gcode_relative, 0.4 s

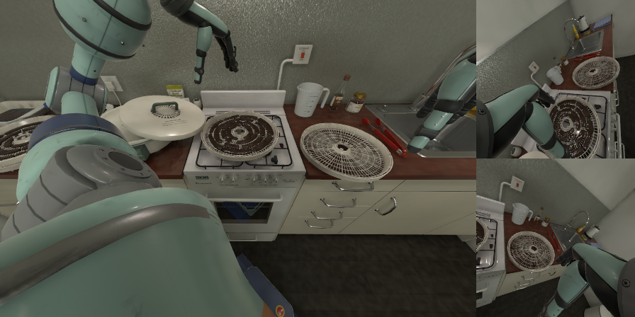R 454 4 1231, 0 0 -100, 100 0 0, 96, tips 15 -12 123, 21 106 124, 4 106 125, -13 107 122. L 372 406 1239, 0 0 -100, -100 -1 0, 96, tips 15 12 123, 21 -106 124, 4 -106 125, -13 -107 122. Camera 105 58 1376, 48 50 -72, 71 -70 -1

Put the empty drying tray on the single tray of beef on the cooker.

T1 G91 G1 X-0.2 Y-1.0 Z-0.9
T2 G91 G1 X-1.6 Y8.9 Z-2.1 A0.4 B-0.3 C2.2 S92.5
T2 M100 (thumb) 0.0 -7.0 1.0
T2 M100 (index) 0.0 7.0 1.0
T2 M100 (middle) 0.0 7.0 0.0
T2 M100 (ring) 0.0 7.0 0.0
